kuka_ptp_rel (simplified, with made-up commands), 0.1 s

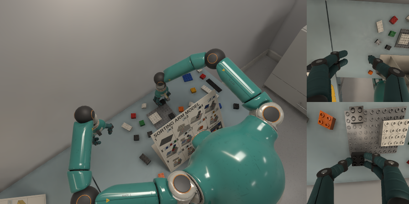R joints 122 32 -119 77 -58 57 148, 538 -45 866, 0 0 -100, 6 100 0, 25, tips 0 -21 145, 12 21 146, -12 21 146. L joints 101 89 -68 99 -74 99 -55, 464 365 1064, 0 0 -100, -1 -100 0, 49, tips 0 34 145, 12 -32 146, -12 -32 146. Torso joints 451. Base. Camera 4 304 1932, 46 -24 -86, -59 -80 -9

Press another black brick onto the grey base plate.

R: PTP_REL {A1 -0.65, A2 -0.58, A3 -0.24, A4 -0.28, A5 -0.34, A6 -0.65, A7 0.28}
R: GRIP(10.6)
L: GRIP(49.6)
